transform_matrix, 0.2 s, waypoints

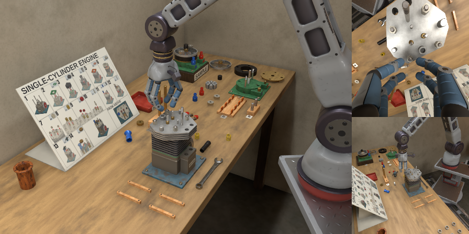R 736 -258 202, 0 0 -100, 87 49 0, 23, tips 18 -20 146, 18 20 147, -18 19 147, -18 -19 146. Base. Camera 755 753 761, -5 -85 -52, -100 6 0
matrix: -0.494 0.869 -0.003 0.736 0.869 0.494 -0.002 -0.258 0.000 -0.003 -1.000 0.202; gripper: 0.023; thumb: 0.018 -0.020 0.146; index: 0.018 0.020 0.147; middle: -0.018 0.019 0.147; ring: -0.018 -0.019 0.146
base: 0.000 0.000 0.000

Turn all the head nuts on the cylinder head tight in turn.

matrix: -0.493 0.870 -0.003 0.737 0.870 0.493 -0.002 -0.259 0.000 -0.003 -1.000 0.187; index: 0.018 0.020 0.146; middle: -0.018 0.020 0.147; ring: -0.018 -0.020 0.147
